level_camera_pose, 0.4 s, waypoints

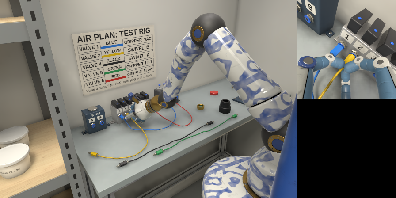R -118 487 885, -69 54 48, 62 10 78, 4, tips 0 -13 131, 4 2 124, -12 5 132. Base. Camera 532, -2 41 91, 100 5 0
R471622471431554548562510578004t500500500i500500500m500500500 B500500500

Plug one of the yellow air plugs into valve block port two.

R470622472430553548562510578002t500517487i487492491m523488477
